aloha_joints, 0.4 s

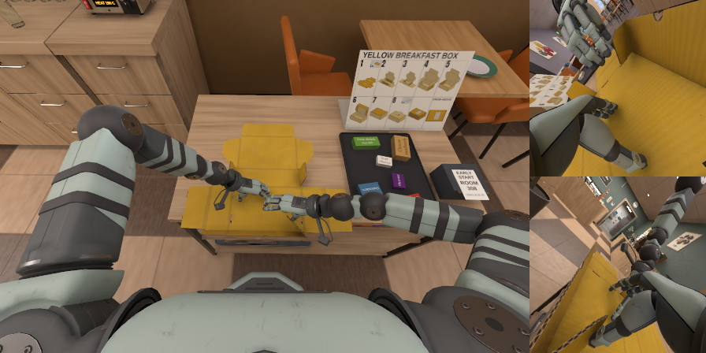R joints 55 56 85 120 13 6 -126, 360 -48 819, 10 33 -94, 28 90 34, 81, tips 11 -9 103, 18 89 104, 3 90 106, -10 90 102. L joints 96 10 20 90 -18 -7 -90, 440 41 753, 1 -3 -100, -10 99 -3, 81, tips 13 8 103, 18 -89 104, 3 -90 105, -11 -90 102. Torso joints 750. Base. Head 0 60. Camera 119 -1 1466, 50 0 -87, 0 -100 0
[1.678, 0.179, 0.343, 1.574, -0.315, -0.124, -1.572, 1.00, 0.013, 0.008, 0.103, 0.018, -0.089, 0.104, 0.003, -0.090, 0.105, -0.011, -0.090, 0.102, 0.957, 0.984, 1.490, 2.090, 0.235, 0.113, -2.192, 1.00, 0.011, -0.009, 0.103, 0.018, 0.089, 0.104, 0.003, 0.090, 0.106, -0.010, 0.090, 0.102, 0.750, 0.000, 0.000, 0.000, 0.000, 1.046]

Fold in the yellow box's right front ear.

[1.662, 0.167, 0.338, 1.556, -0.297, -0.128, -1.565, 0.87, 0.012, 0.006, 0.104, 0.018, -0.089, 0.104, 0.004, -0.083, 0.108, -0.011, -0.090, 0.102, 0.863, 0.944, 1.487, 2.128, 0.186, 0.203, -2.261, 0.99, 0.014, -0.006, 0.103, 0.018, 0.089, 0.104, 0.004, 0.090, 0.106, -0.011, 0.090, 0.102, 0.750, 0.000, 0.000, 0.000, 0.000, 1.046]
